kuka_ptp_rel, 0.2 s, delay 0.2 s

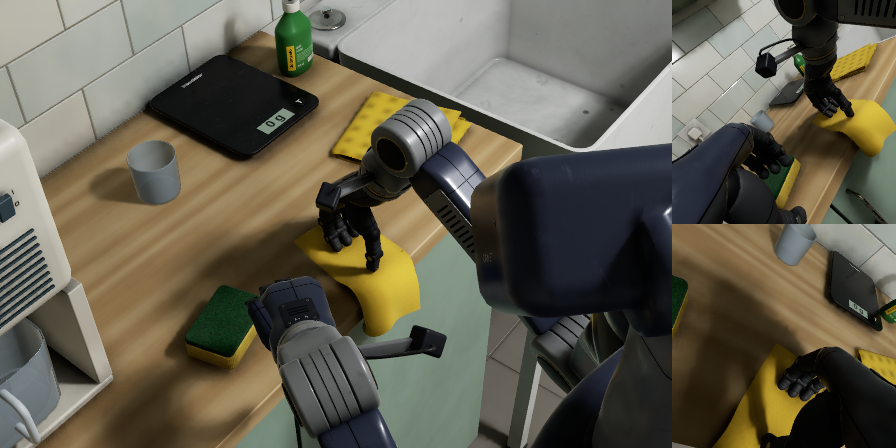R joints 45 38 -34 93 22 -96 8, 516 -338 901, -15 6 -99, 97 -19 -16, 49, tips 15 14 124, 21 78 125, 4 78 125, -12 80 121, -27 82 109. L joints -87 37 49 108 -23 -72 -12, 427 -144 981, 28 -20 -94, -77 54 -34, 45, tips 15 -17 124, 21 -77 125, 4 -77 125, -12 -77 121, -28 -80 109. Torso joints 566. Camera -29 312 1785, 47 -53 -70, -78 -63 -4

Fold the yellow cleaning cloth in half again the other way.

R: PTP_REL {A1 -1.59, A2 2.67, A3 0.24, A4 -4.43, A5 2.69, A6 1.61, A7 -3.66}
R: GRIP(51.0)
R: SET_index({index_x -0.6, index_y 1.5, index_z -0.3})
R: SET_middle({middle_x 0.3, middle_y 1.2, middle_z 0.0})
L: GRIP(44.6)
